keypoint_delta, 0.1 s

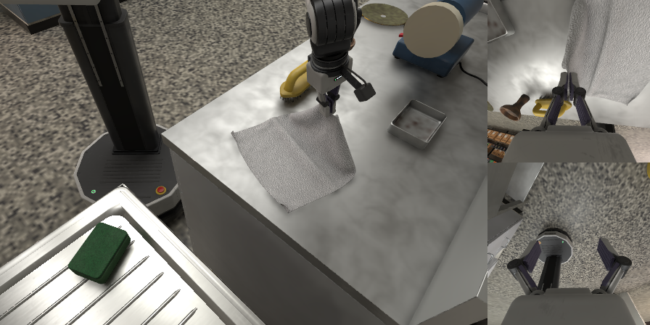R -723 468 281, 0 100 0, -100 0 -4, 96. L 200 451 524, 23 96 13, -83 26 -48, 2. Camera 566, 3 78 63, 100 -3 0

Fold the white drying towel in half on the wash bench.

R500500500 L451492472524492515515491510
